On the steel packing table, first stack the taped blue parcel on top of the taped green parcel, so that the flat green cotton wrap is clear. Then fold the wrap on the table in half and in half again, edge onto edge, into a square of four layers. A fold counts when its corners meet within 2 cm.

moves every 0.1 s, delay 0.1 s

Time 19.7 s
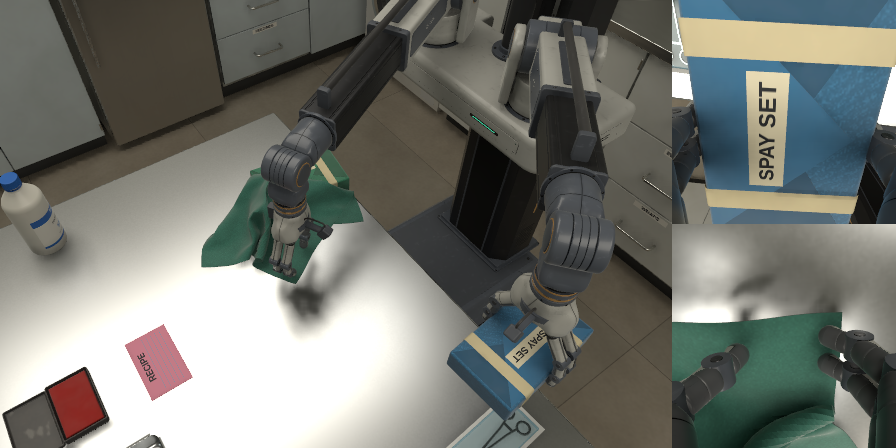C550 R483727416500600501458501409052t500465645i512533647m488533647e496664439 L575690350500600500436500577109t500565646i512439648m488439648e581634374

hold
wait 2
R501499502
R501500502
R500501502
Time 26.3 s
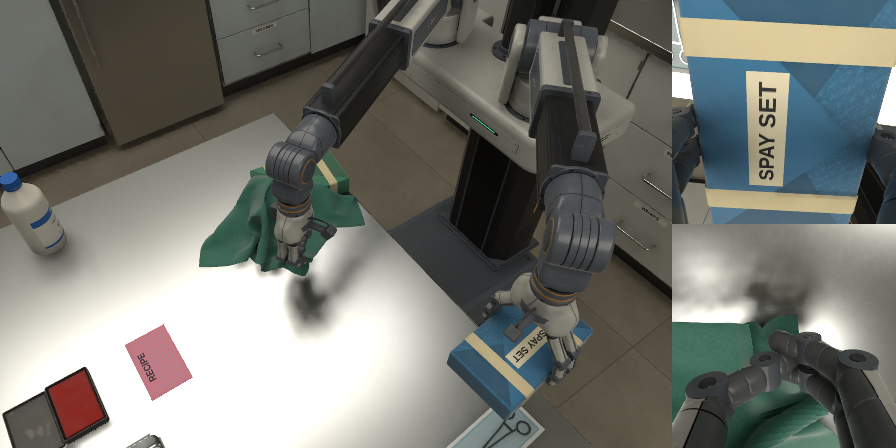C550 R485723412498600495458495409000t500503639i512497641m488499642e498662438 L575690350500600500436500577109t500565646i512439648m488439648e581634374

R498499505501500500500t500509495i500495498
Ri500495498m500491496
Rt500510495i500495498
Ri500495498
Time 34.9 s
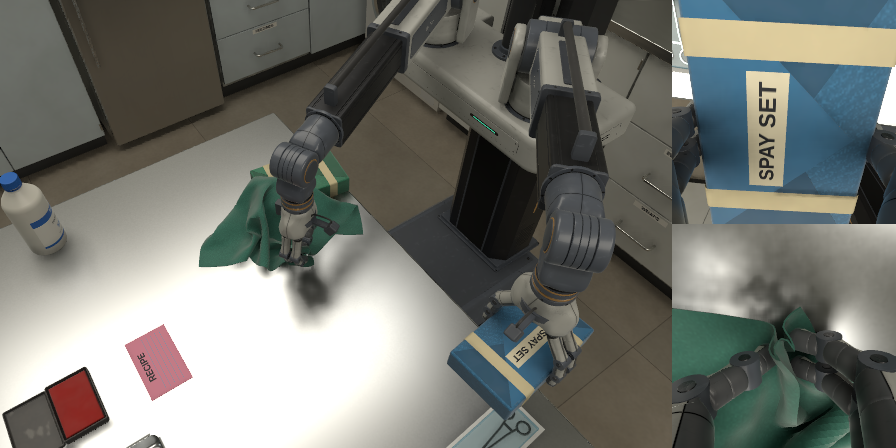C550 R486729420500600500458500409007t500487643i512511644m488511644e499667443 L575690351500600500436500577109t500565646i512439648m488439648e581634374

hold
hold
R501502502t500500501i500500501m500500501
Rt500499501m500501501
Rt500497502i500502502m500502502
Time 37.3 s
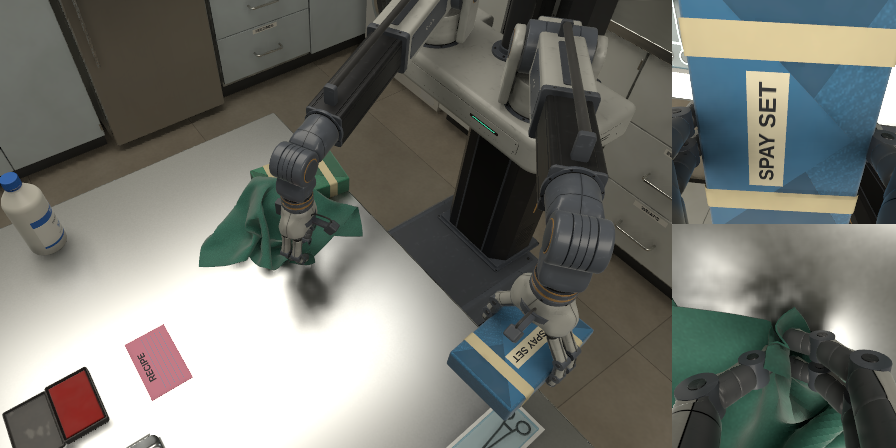C550 R487728421500600500458500409000t500493643i512507645m488506645e499666443 L575690350500600500436500577109t500565646i512439648m488439648e581634374

R504489495i500494498
R505489492
R505490491t500508497
R503493494
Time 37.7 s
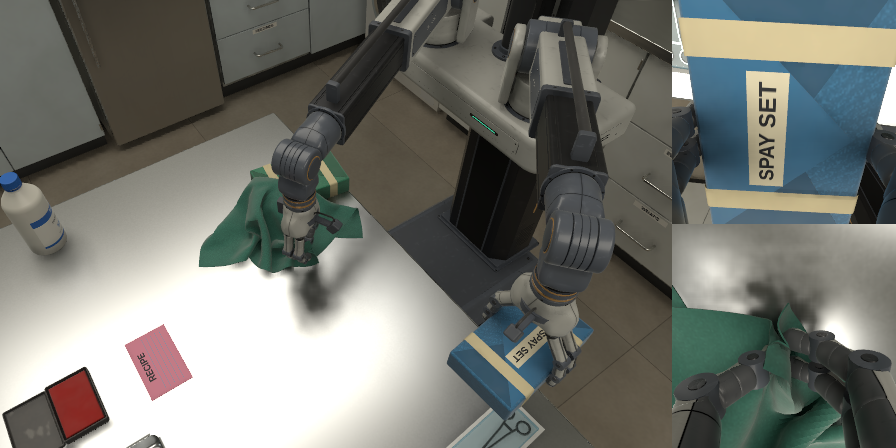C550 R488725418500600500458500409000t500493643i512507645m488506645e500663441 L575690350500600500436500577109t500565646i512439648m488439648e581634374

R502496498i500494498
Ri500493498m500494498
Rt500508496
hold
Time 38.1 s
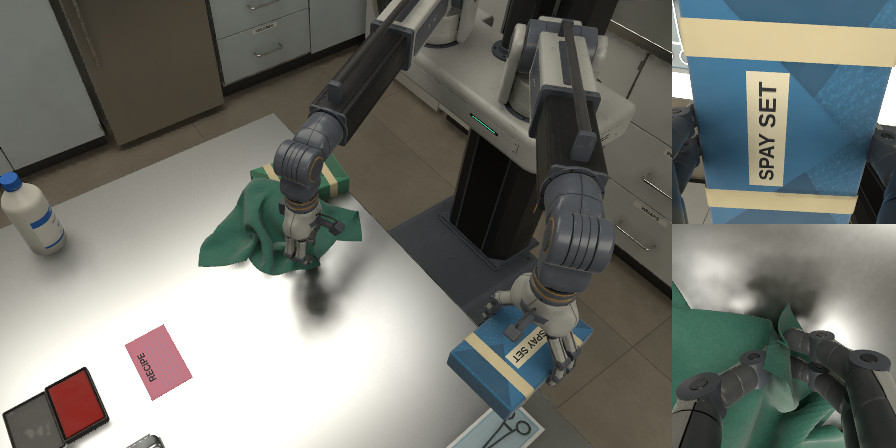C550 R489724416500600500458500409000t500493644i512507645m488507645e500662439 L575690350500600500436500577109t500565646i512439648m488439648e581634374

Ri500493497m500493497
R501498499499500501500t500509496
R502497495497500501500
R504496491496500501500
R505495489495500501500
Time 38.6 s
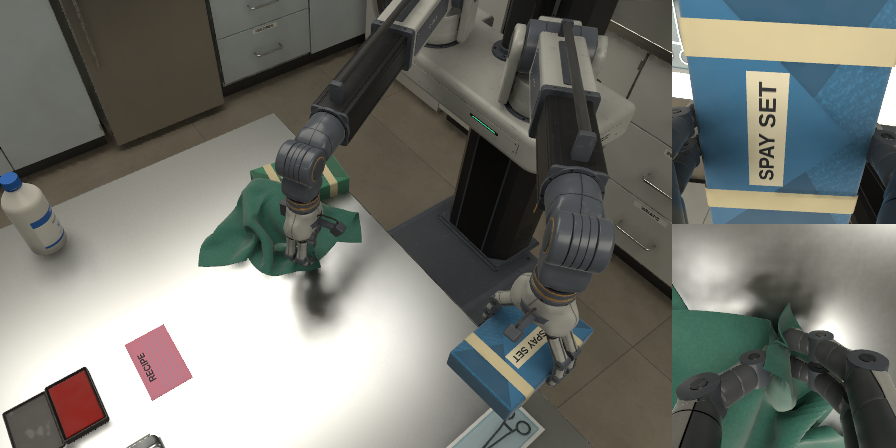C550 R489723415499600498458498409000t500493644i512507645m488506645e501662439 L575690350500600500436500577109t500565646i512439648m488439648e581634374

R506495487495500502500
R507494486494500502500
R507494484494500502500
R508495483494500502500
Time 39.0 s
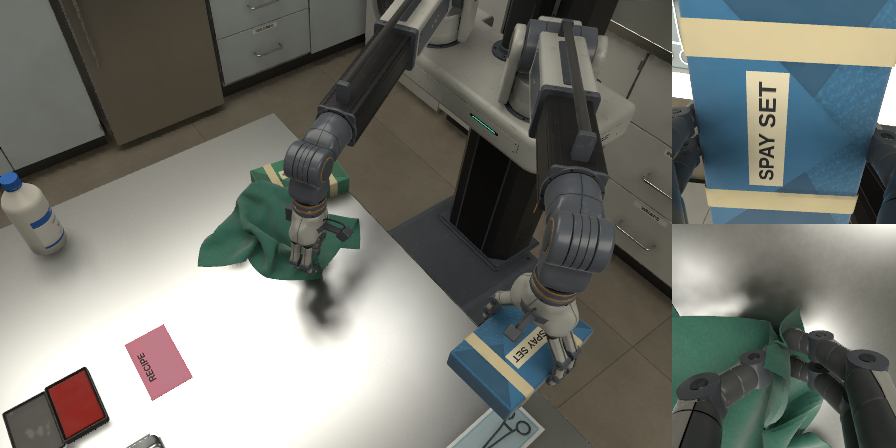C550 R492722408497600491458490410000t500493644i512507645m488506645e504661438 L575690350500600500436500577109t500565646i512439648m488439648e581634374

R509496482494500502500
R509496481493500502500
R510496480493501502500
R511497480493500502500
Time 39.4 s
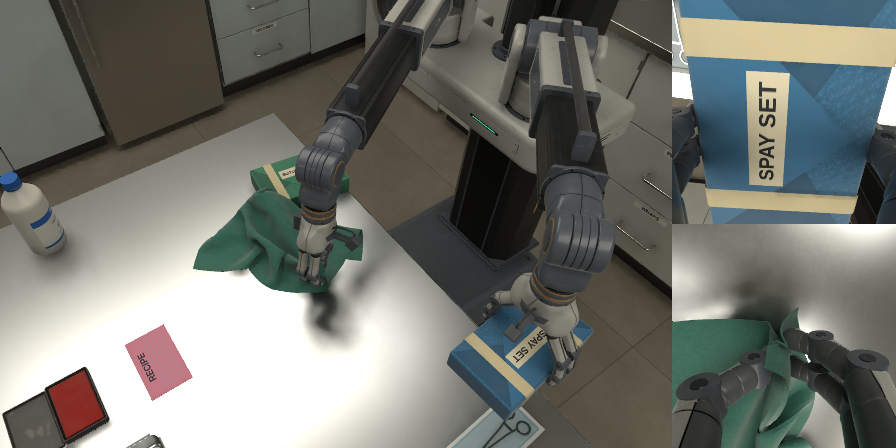C550 R495721400494598482458482411000t500493644i512507645m488506645e508661435 L575690350500600500436500577109t500565646i512439648m488439648e581634374

R512498480493500502500
R511498480493500502500
R511499480493500502500
R511500480493500502500
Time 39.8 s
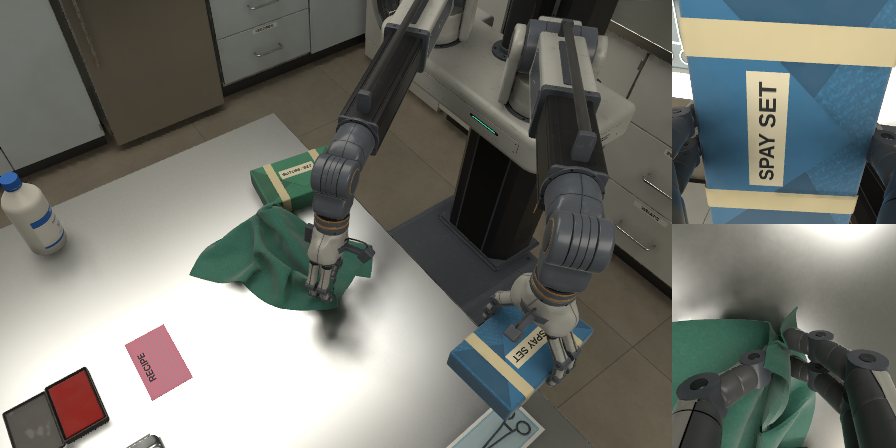C550 R500720391491596474458473413000t500493644i512507645m488506645e513661432 L575690350500600500436500577109t500565646i512439648m488439648e581634374

R510500481493500502500
R511499480493500502500
R511499481493500501500
R509500482494500501500
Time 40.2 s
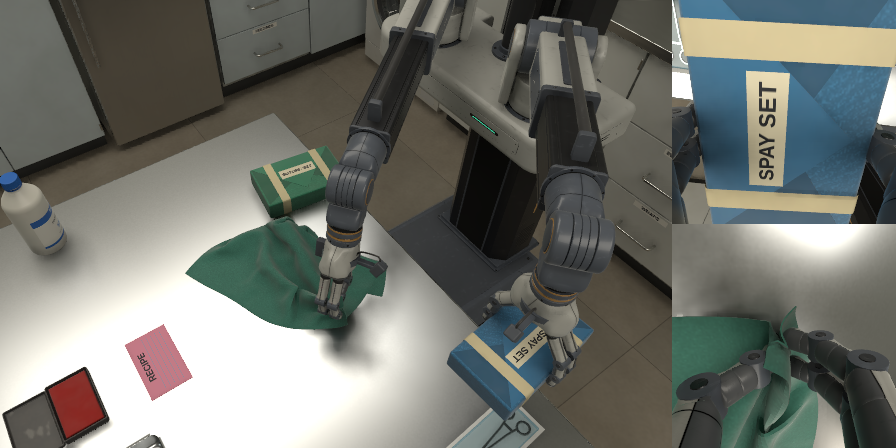C550 R504721382489593465459464416000t500493644i512507645m488506645e518663428 L575690350500600500436500577109t500565646i512439648m488439648e581634374

R508500485494500502500
R508499488494500502500
R508499490495500501500
R505499492496500501500
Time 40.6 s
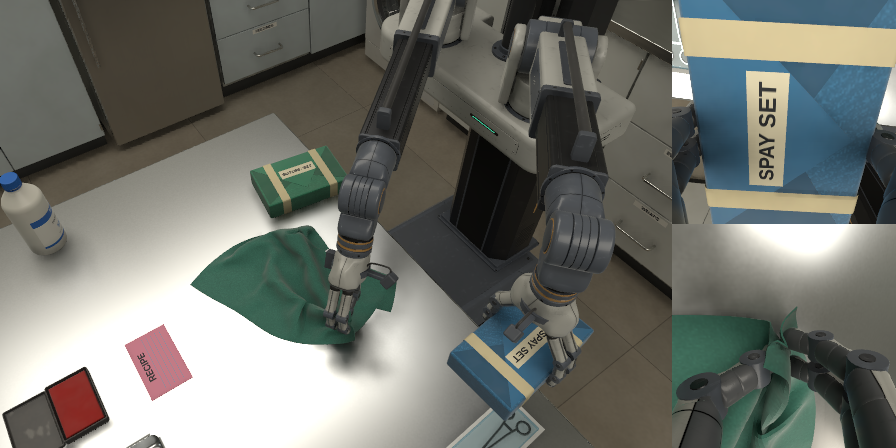C550 R507721375487590458460456419000t500493644i512507645m488506645e522666426 L575690350500600500436500577109t500565646i512439648m488439648e581634374

R503499495497500501500
R502499499
hold
hold
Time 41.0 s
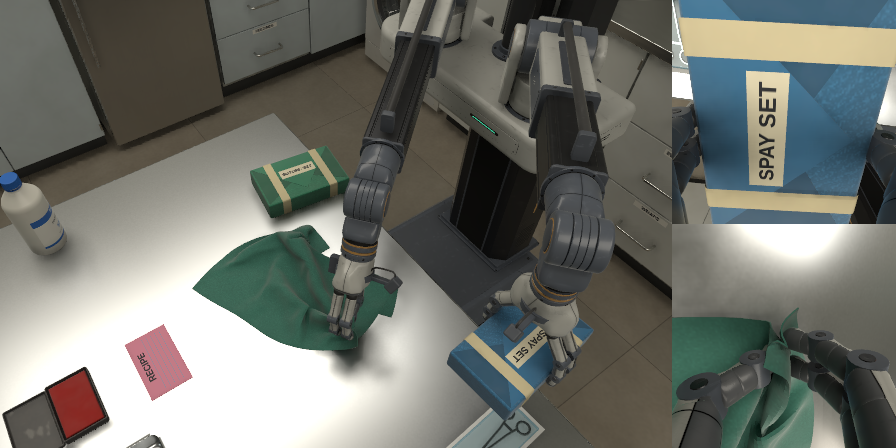C550 R508722373486588455460454421000t500493644i512507645m488506645e524667425 L575690351500600500436500577109t500565646i512439648m488439648e581634374

R500498501
hold
R499501499
R499504498
R498505496
R499503496
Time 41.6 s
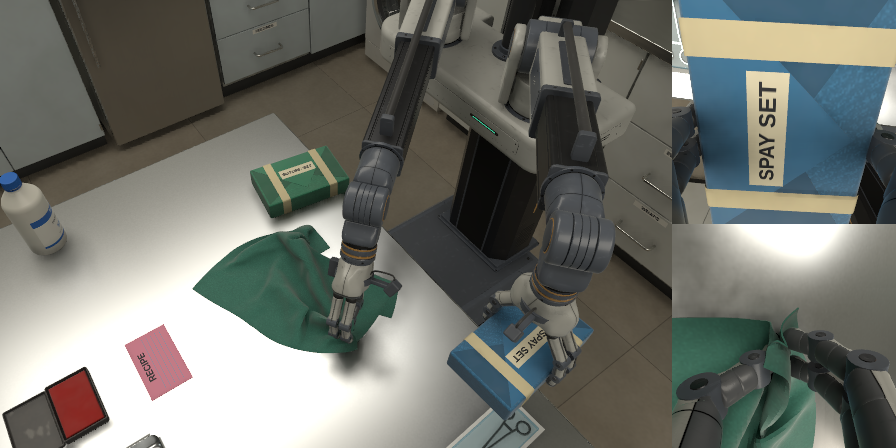C550 R508723372486588455460454421000t500493644i512507645m488506645e523668425 L575690350500600500436500577109t500565646i512439648m488439648e581634374

R499501498t500504498i500497499m500497499
Rt500495500i500505500m500505500
Rt500488501i500511501m500511501
Rt500487502i500511501m500512502
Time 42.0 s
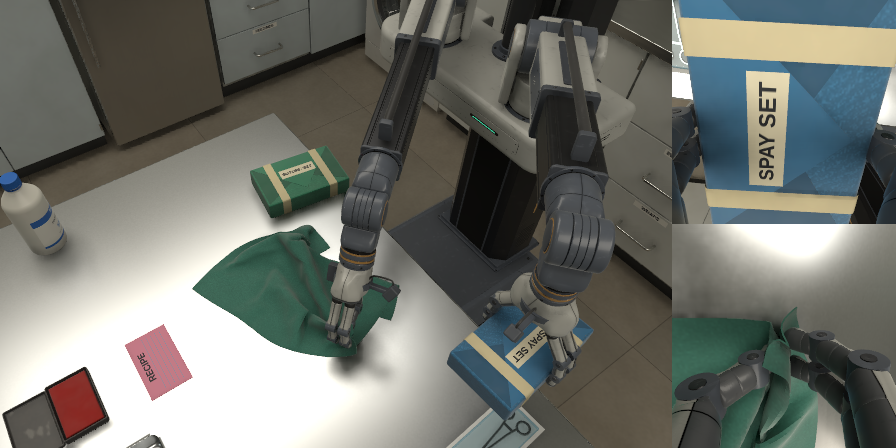C550 R508724371486588455460454421000t500491644i512508645m488508645e523669423 L575690350500600500436500577109t500565646i512439648m488439648e581634374

Rt500491501
R501498501t500497501m500504501
Ri500501500m500501500
Rt500496500i500505500m500504500
Rt500488500i500512500m500512500
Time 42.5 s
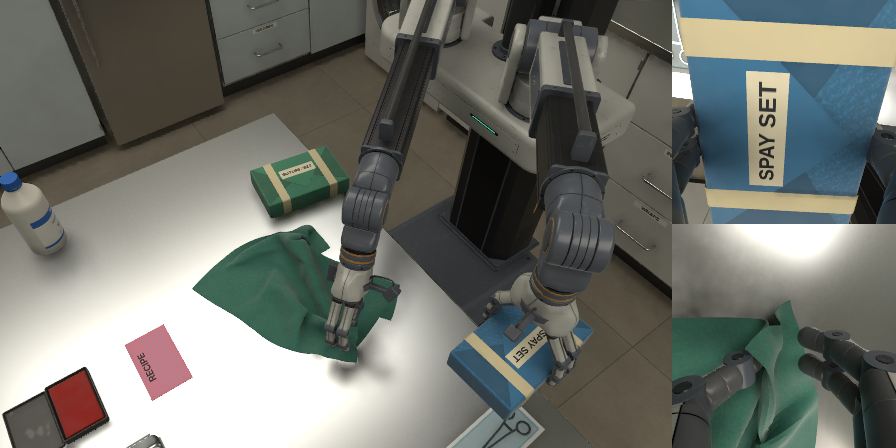C550 R508724371486588455460454421020t500481645i512518646m488518647e523669423 L575690350500600500436500577109t500565646i512439648m488439648e581634374

Rt500488500
hold
Ri500504500
hold
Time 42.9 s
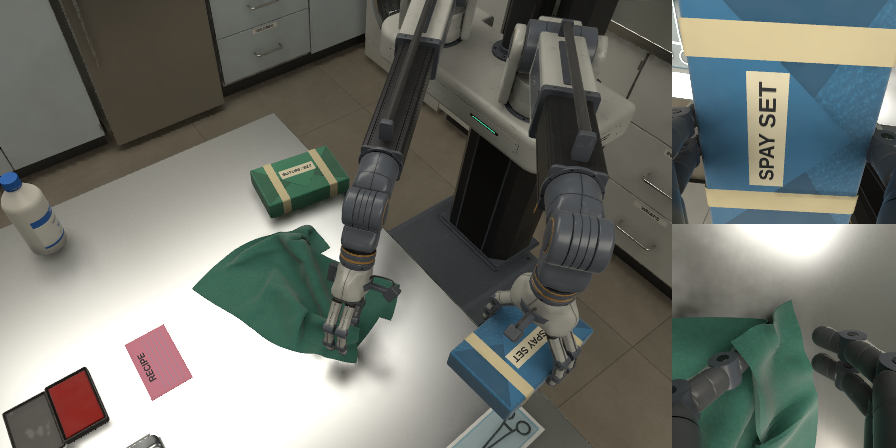C550 R508724371486588455460454421044t500469646i512530647m488530647e523669423 L575690350500600500436500577109t500565646i512439648m488439648e581634374

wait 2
R500492504
R501486507
R502478512
R502473516
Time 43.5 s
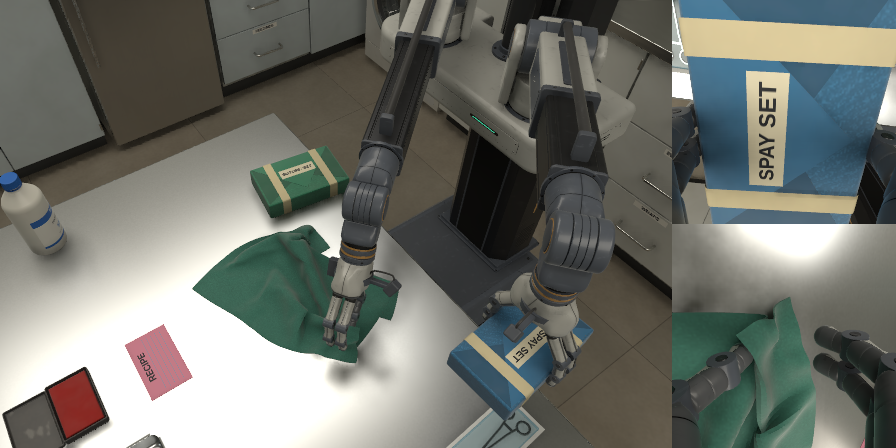C550 R508721372486588455460454421045t500468646i512530647m488530647e523667424 L575690350500600500436500577109t500565646i512439648m488439648e581634374

R502471522 Lm500515502
R501474524
R501484518
hold
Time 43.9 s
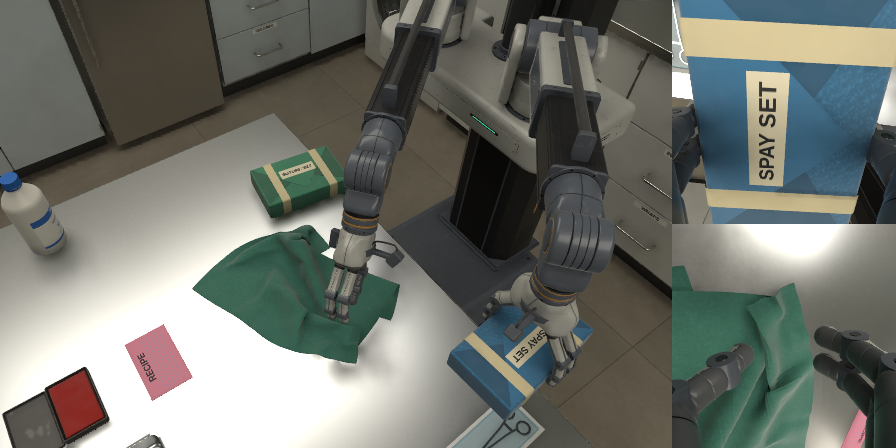C550 R509711380486588455460454421045t500468646i512530647m488530647e524659432 L575690351500600500436500577109t500565646i512439648m488439648e581634374

R500498502
hold
hold
R494493512502499500500 L496496505
R488488522504497499500 L492497509500501500500
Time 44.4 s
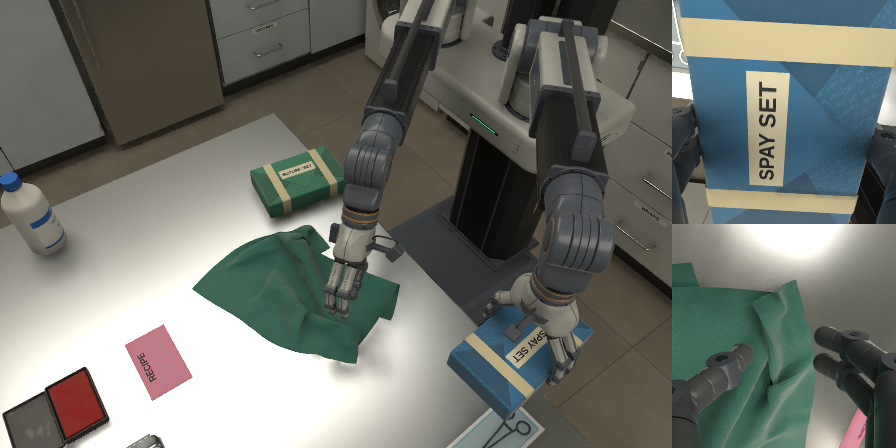C550 R509710381486588455460454421045t500468646i512530647m488530647e524657433 L575690350500600500436500577109t500565646i512439648m488439648e581634374

R483485528505496499500 L487496513
R482484529506495499500 L484495515500501500500
R481483531507495499500 L481496517500502500500
R480483534508495499500 L478497519
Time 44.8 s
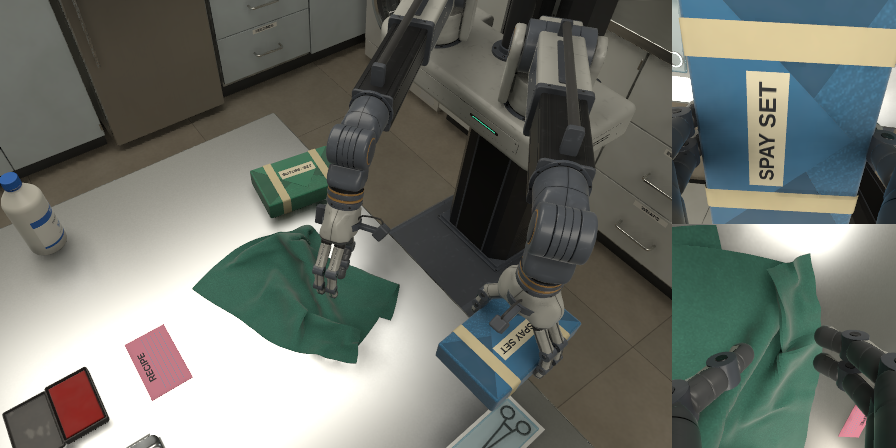C550 R503706390489591460464459416045t500468646i512530647m488530647e518652439 L570690354500600500437500577109t500565646i512439648m488439648e577634378

R479483537508495499500 L475498522
R478485538508494499500 L473498525500502501500
R478486538509494499500 L471499529
R478487538509494499500 L469499531500502500500
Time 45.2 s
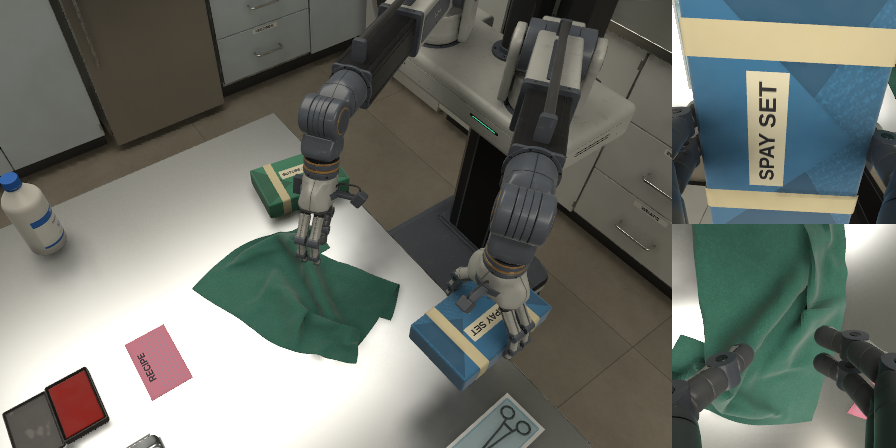C550 R494700404493595470470469410045t500468646i512530647m488530647e509645446 L560690362500600500438500579109t500565646i512439648m488439648e569634385

R476488538509494500500 L466498532500502500500
R475490539509494500500 L465497533
R476492541509494499500 L465497536500502501500
R476493543508494499500 L466498538500502501500
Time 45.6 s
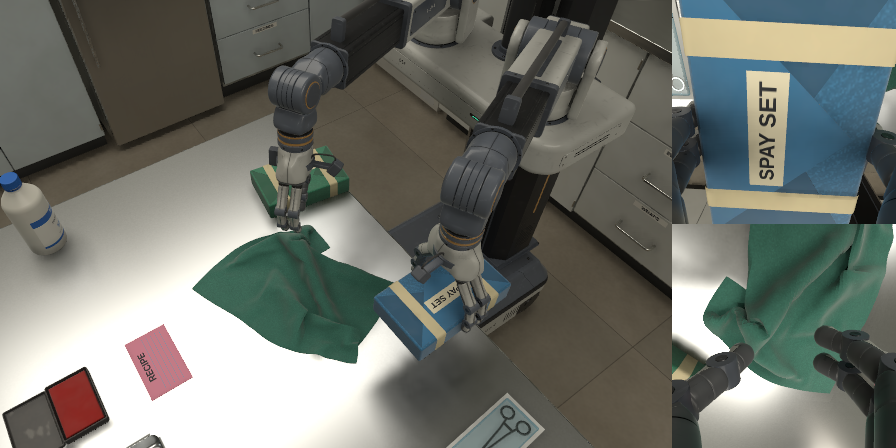C550 R484696420496598481478481404045t500468646i512530647m488530647e499640453 L546691374500600500441500580109t500565646i512439648m488439648e558635396

R475493544508495499500 L466499540500502500500
R475492544508495499500 L466500542500502500500
R474493544507495499500 L467500544500502500500
R475494545507496500500 L469500544500502501500
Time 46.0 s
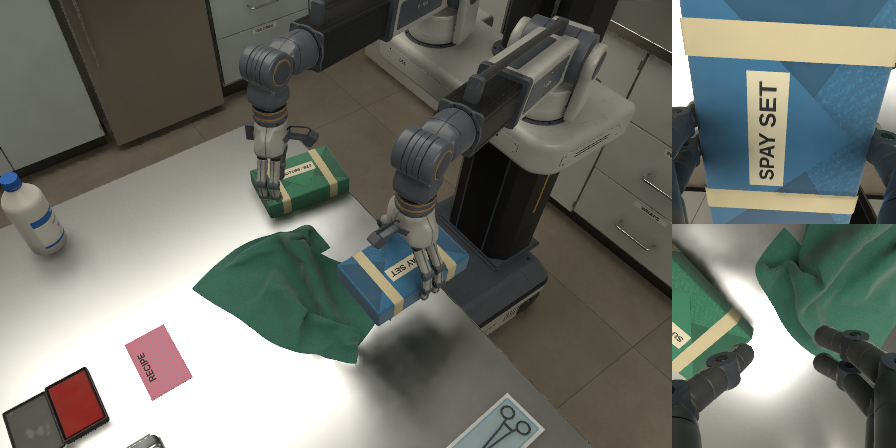C550 R474694437499600492485492401045t500468646i512530647m488530647e490637463 L532692390500600500443500582109t500565646i512439648m488439648e546636409

R476495545505497500500 L470499545500502501500
R477496544504498500500 L470499547500502501500
R476498543 L471501549501503500500
R476499541 L472503549
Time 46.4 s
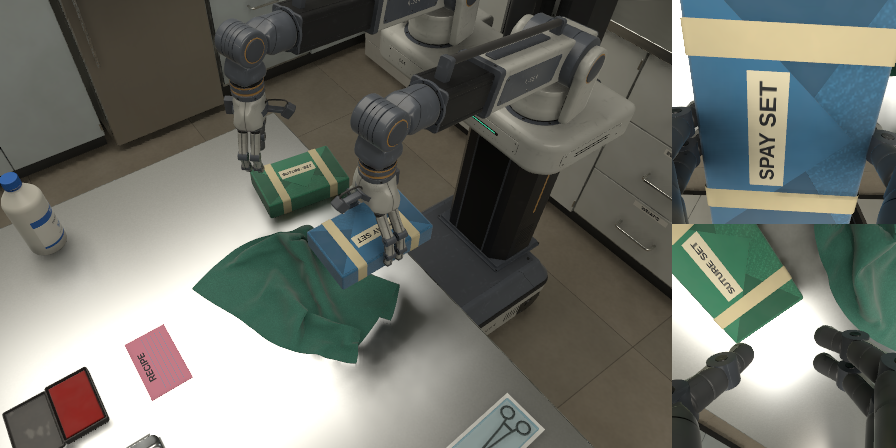C550 R464692455500600499490499400045t500468646i512530647m488530647e481636474 L519693408500600500445500584109t500565646i512439648m488439648e537637425

R477499540 L474504548500502500500
R478498540 L475504547500502501500
R478498540 L477504546500502501500
R479498539 L478505545501502501500
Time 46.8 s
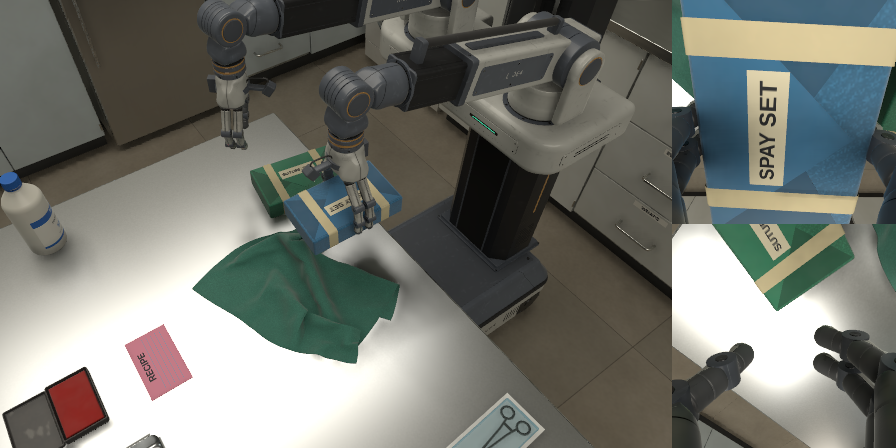C550 R454692471500600500490500400045t500468646i512530647m488530647e473636488 L508696427500600500448500585109t500565646i512439648m488439648e528639441

R480499537 L479505544501502500500
R481499536 L480506542501502500500
R481501534 L481506540500502500500
R482502533 L482507538500502501500
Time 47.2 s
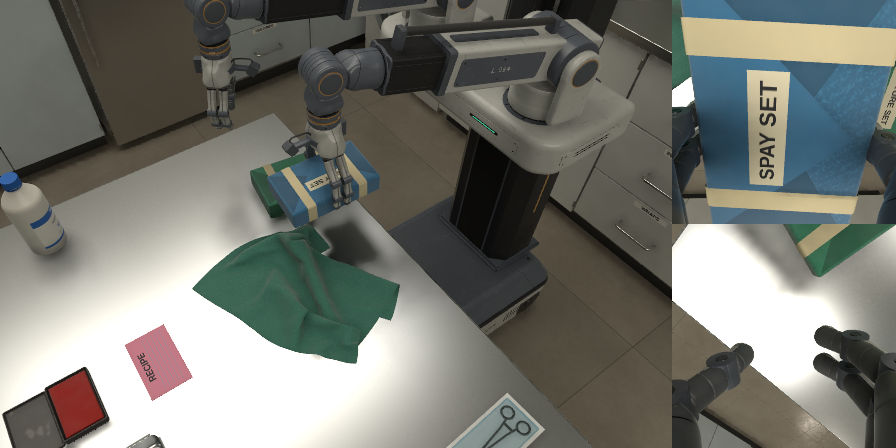C550 R445692486500600500490499400045t500468646i512530647m488530647e466636500 L499699445500600500450500587109t500565646i512439648m488439648e520642454

R483503531 L484507535500502501500
R485503527 L486508531
R491501517 L488509528501502500500
L490510525
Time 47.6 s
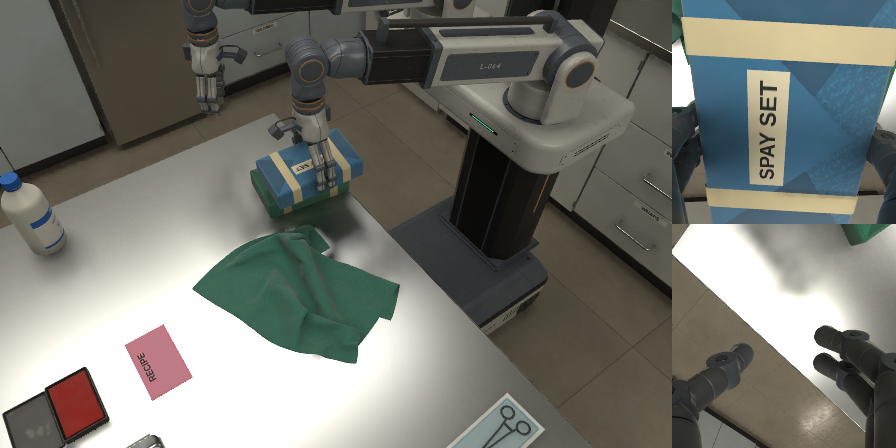C550 R438694498500600500490500400045t500468646i512530647m488530647e460638511 L491703459500600500452500588109t500565646i512439648m488439648e515646466

L491509520500502501500
L491509517
L492507514
L495504511500501500500
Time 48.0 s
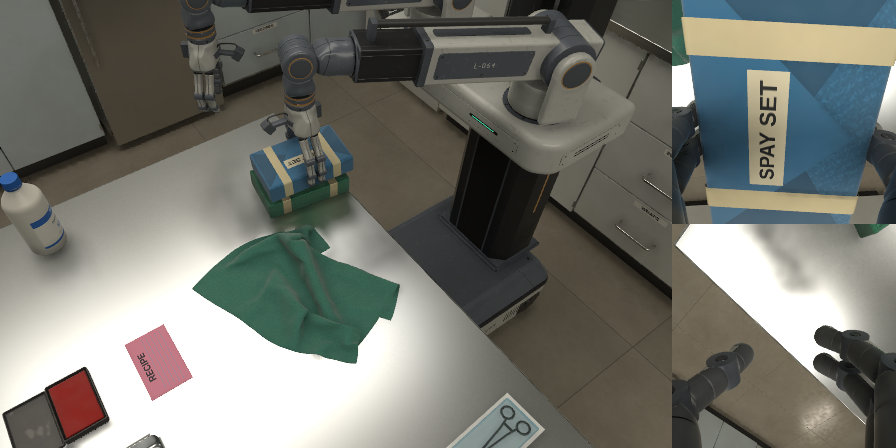C550 R437694500500600500490500400045t500468646i512530647m488530647e459638512 L487708467500600500454500589109t500565646i512439648m488439648e511650473

L498501506
hold
hold
hold
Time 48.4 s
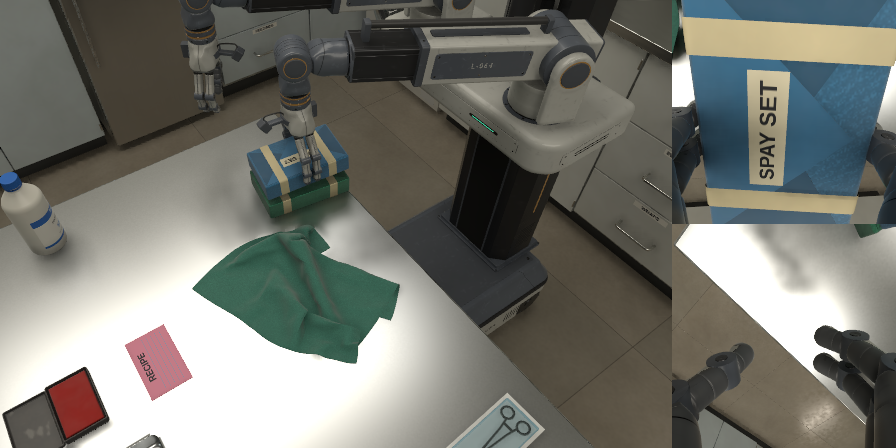C550 R437694500500600500490500400045t500468646i512530647m488530647e459638512 L485710470500600500455500589109t500565646i512439648m488439648e509651475

R501499501
hold
R501499500 L502497499
hold
L502497499
hold
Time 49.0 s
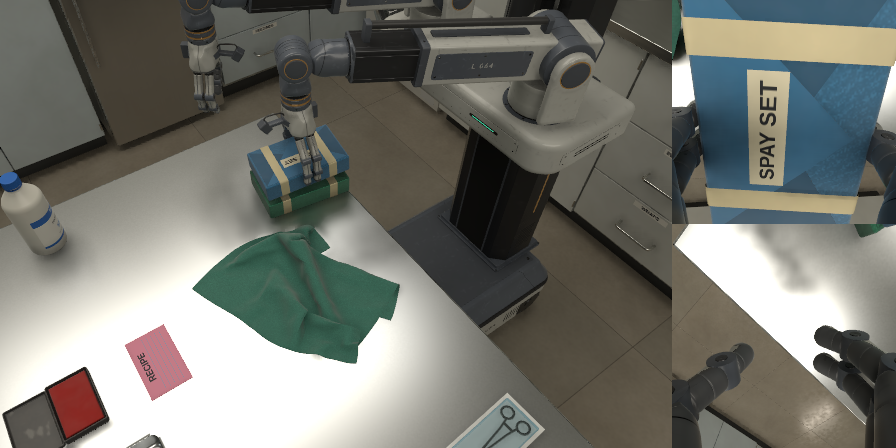C550 R437694500500600500490500400045t500468646i512530647m488530647e459638512 L485710470500600500455500589109t500565646i512439648m488439648e509651475

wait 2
L501498501
L501501501
L501503501
L501504501
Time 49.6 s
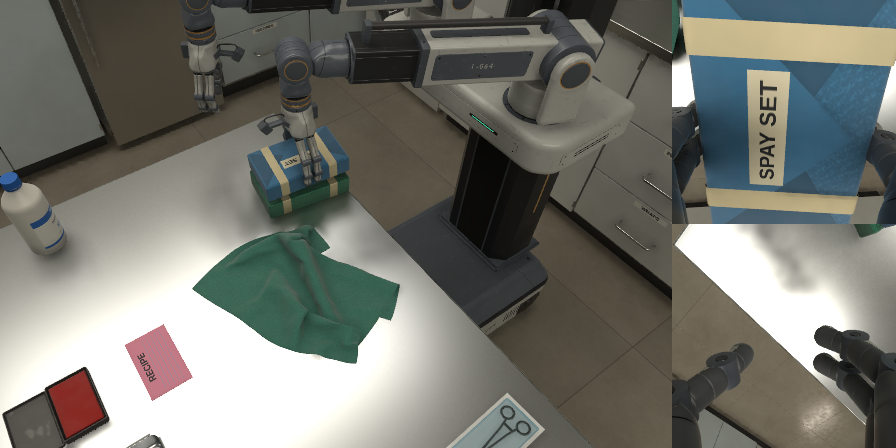C550 R437694500500600500490500400045t500468646i512530647m488530647e459638512 L485711470500600500455500589109t500565646i512439648m488439648e510652475

L501502501
L501501501
L501500500
L501501500
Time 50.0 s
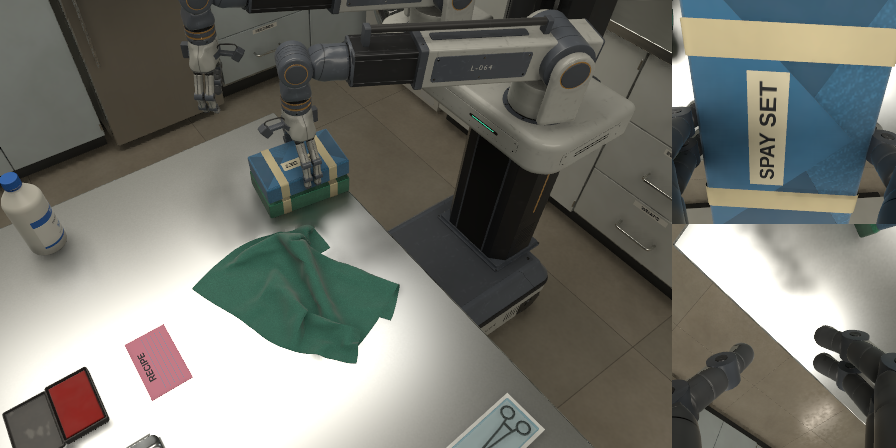C550 R437694500500600500490500400045t500468646i512530647m488530647e459638512 L485713470500600500455500589109t500565646i512439648m488439648e509654475

L501501500
L501501500
L501501500
L501497500
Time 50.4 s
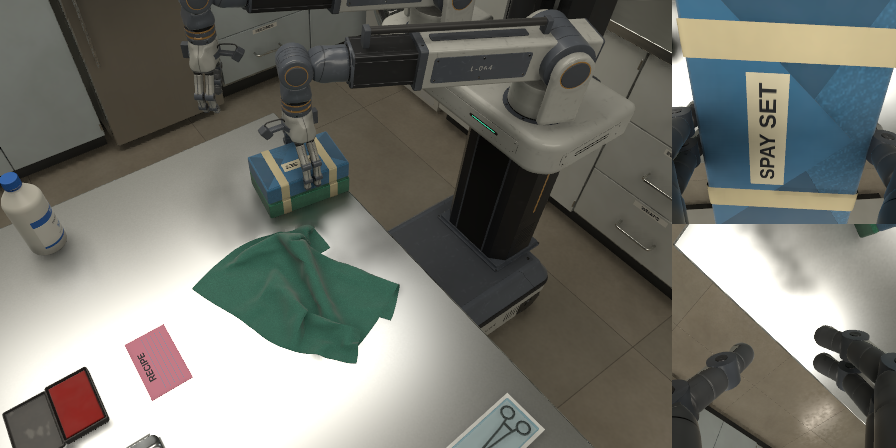C550 R437694500500600500490500400045t500468646i512530647m488530647e459638512 L485715470500600499455500589109t500565646i512439648m488439648e510655475

hold
hold
hold
hold
hold
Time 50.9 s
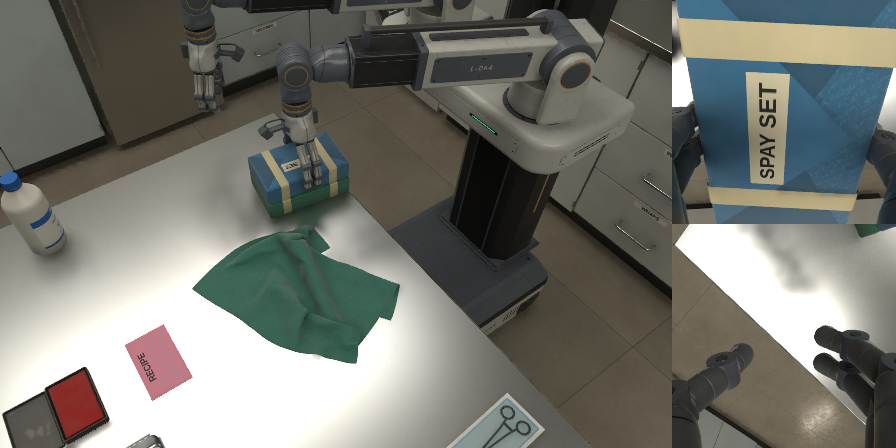C550 R437694500500600500490500400045t500468646i512530647m488530647e459638512 L485714470500600500455500589109t500565646i512439648m488439648e509655475

L501498500
L501499500
hold
L500500500
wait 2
L501499500
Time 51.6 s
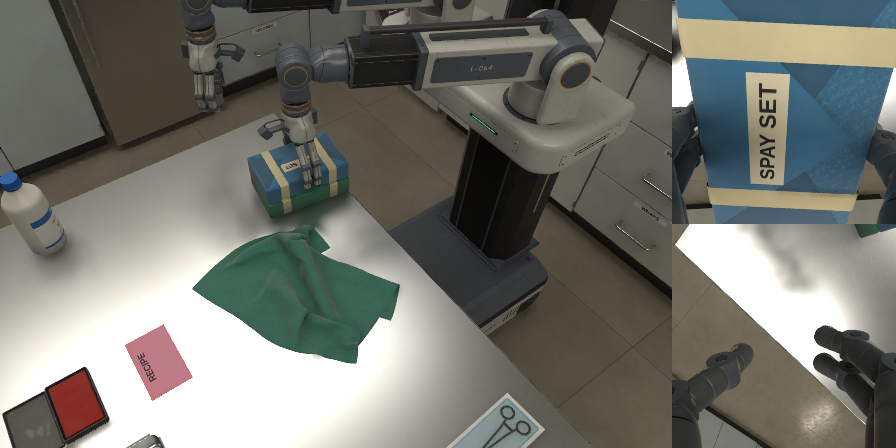C550 R437694500499600500490500400045t500468646i512530647m488530647e459638512 L485715470500600499455501589109t500565646i512439648m488439648e509655475

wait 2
L501500500t500488503i500510501m500513502
Lt500493502i500504501m500506502
Lt500502501i500498501m500499501
Lt500508500i500493501m500493501
Li500489500m500489499
Li500492499
Lt500502499i500495498
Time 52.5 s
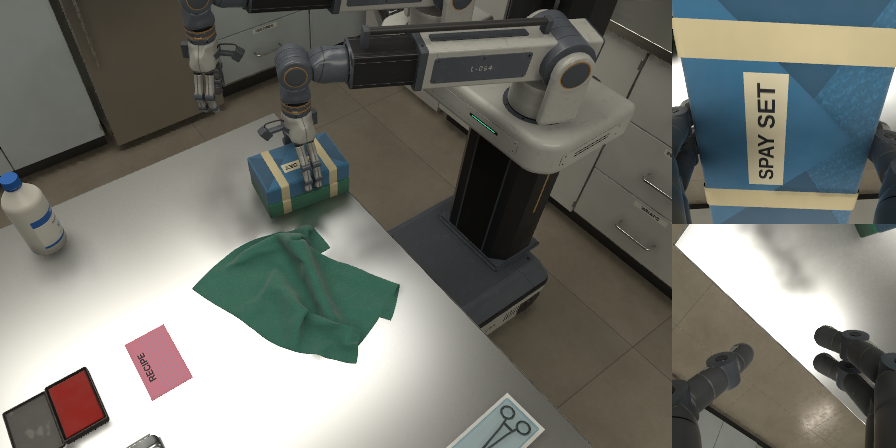C550 R437694500500600500490500400045t500468646i512530647m488530647e459638512 L485715470500600500455500589124t500572646i512431648m488432648e509655475

Lt500502499
Li500499499
L501496500i500499500
L500491500
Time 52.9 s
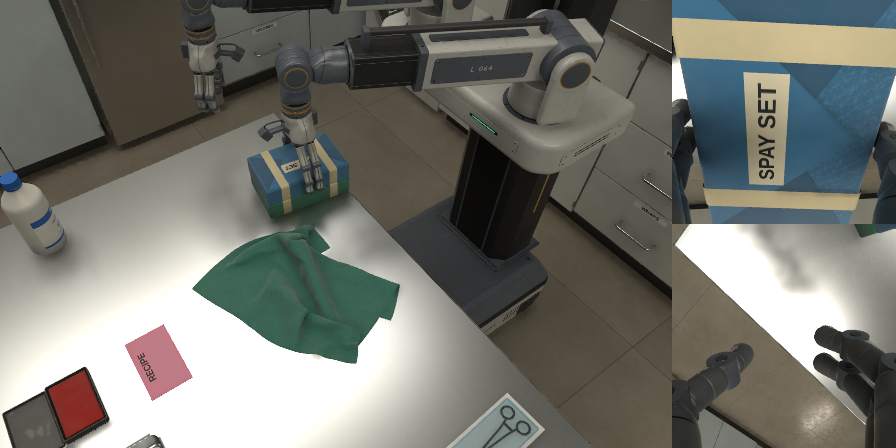C550 R437694500500600500490500400045t500468646i512530647m488530647e459638512 L485715470500600500455500589126t500575645i512426646m488427647e509655475

L500484499
L501477499
L502472499
L503471499
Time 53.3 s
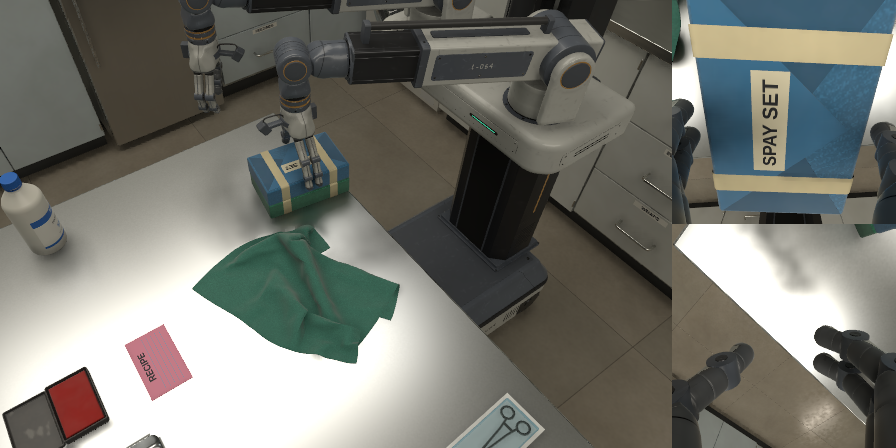C550 R437694500500600500490500400045t500468646i512530647m488530647e459638512 L485710469500600500455500589126t500576645i512426646m488427647e509651474

L503477498
L502488499
L501496500
hold
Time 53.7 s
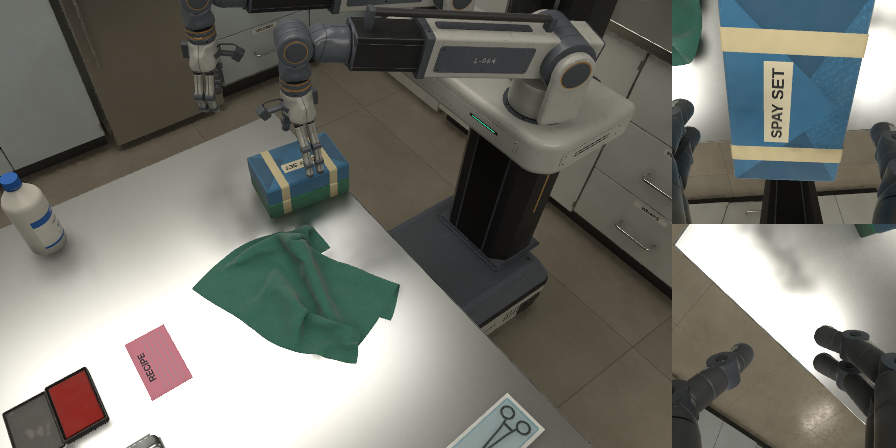C550 R437694500500600500490500400045t500468646i512530647m488530647e459638512 L486701469500600500455500589126t500576645i512426647m488427647e510644474

hold
R501498495499501500500m500501500 L504498493500502500500t500498501i500502501m500501500
R502498489498502501500t500499500i500501500 L506497486500504500500t500492503i500506502m500505502
R503498483498503501500 L508496479500505500500t500495500i500505500m500504500
R503499481497504501500t500498500i500502500m500502500 L509496476500505500500t500492499i500508499m500507499
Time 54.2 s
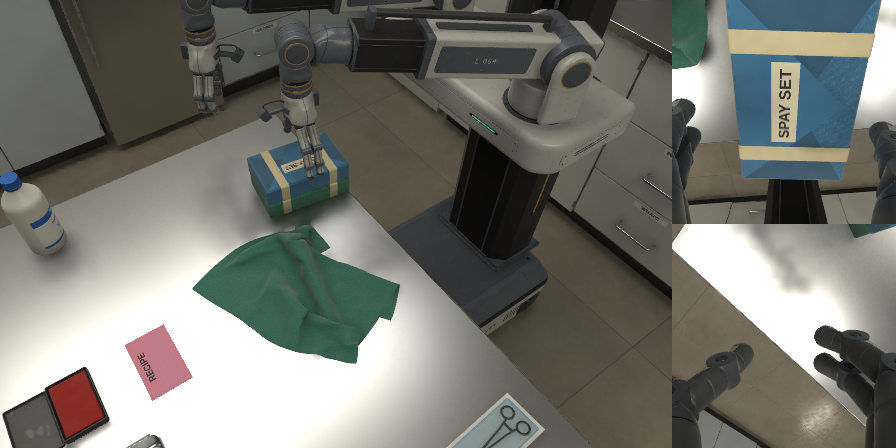C550 R437694498499600499489498401045t500468646i512531647m488531647e459638511 L487701466500600500458500591126t500573646i512427647m488428647e510644472

R503500478497504501500 L511497473500506500500t500497500i500499500m500500499
R504501475497504502500t500498500i500502500m500502500 L512499470500506500500t500492502i500505501m500505501
R505501472497504502500 L513500467500506500500t500497499i500504499m500503499
R505500471496504501500i500502500m500502500 L514500464500507500500t500492499i500509499m500509499
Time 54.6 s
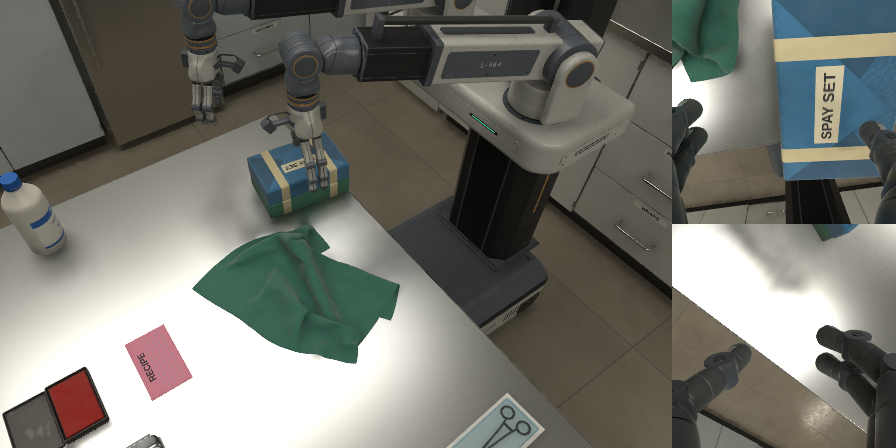C550 R438695489497600495484495401049t500467645i512532647m488532647e461638505 L490700455500600500465500594117t500566647i512432648m488432647e513643463

R504500469496504501500t500499500i500501500 L514499462500507500500t500494498i500508499m500509499
R503500469496505502500t500498500i500502500 L514500461499507500500t500499500i500501500m500501500
R505500466496505502500i500501500 L513499460499508500500t500492501i500507501m500506501
R506500465495505502500i500502500m500502500 L513498459500508500500t500499500i500506500m500507500
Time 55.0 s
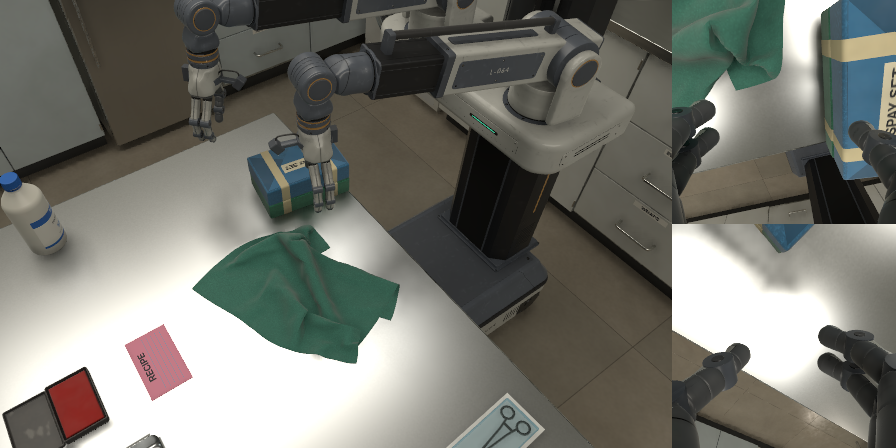C550 R439695476495599491478490403051t500465645i512534647m488534647e463639496 L496701440500600501474499597100t500559646i512442647m488442647e518643450

R507500463495505502500i500501500 L512497457500508500500t500492499i500510499m500511499
R506501463495505502500t500499500i500502500 L511498455499508500500t500493499i500510499m500510499
R505502463496505502500 L510501454499508500500t500492500i500504500m500504500
R504503463496505501500t500498500m500502500 L509504454500508500500t500494500i500505500m500506500
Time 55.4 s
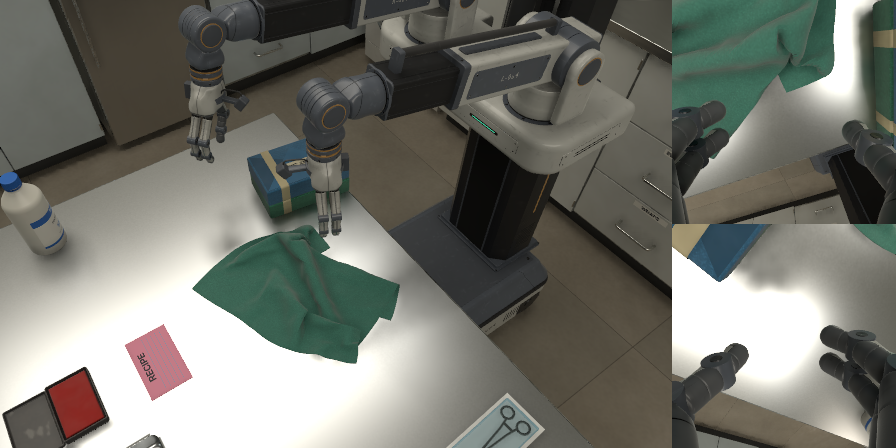C550 R441696461492599485471483406054t500464645i512535646m488535647e466640486 L500700422500600501486499599084t500552646i512451646m488451646e521643436

R506504462495505501500i500501500 L509507455500507500500t500494500i500505500m500505500
R508506461495505502500t500498500i500502500 L510509456499507500500t500493500i500509500m500509500
R509506461495505502500 L510510457499507500500t500492500i500505500m500505500
R508506462496505502500t500498500i500502500m500502500 L510511459499508500500t500492500i500508500m500505500
